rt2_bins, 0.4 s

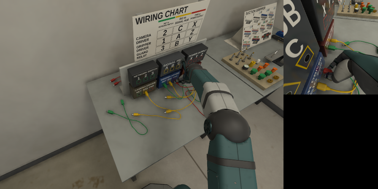R 450 663 48, -34 56 -75, 87 -10 -48, 2, tips 14 35 125, 17 60 126, 6 45 62. Base. Head 63 53. Camera -26 240 692, 28 54 -80, 89 -45 0

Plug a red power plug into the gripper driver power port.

0 128 128 128 128 128 128 255 128 128 128 128 130 129 128 128 128 128 128 128 128 128
